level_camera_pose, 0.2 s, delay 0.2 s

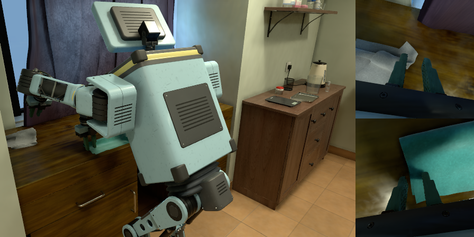R -398 617 1200, 3 100 3, 69 -5 73, 26. L -737 527 1375, -48 84 26, 63 12 77, 26. Base. Camera 1399, 1 36 93, 100 -4 0
R401654550503600503569495573026 L316632594452584526563512577026 B500500500

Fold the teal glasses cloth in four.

R401655550504600504569494573026
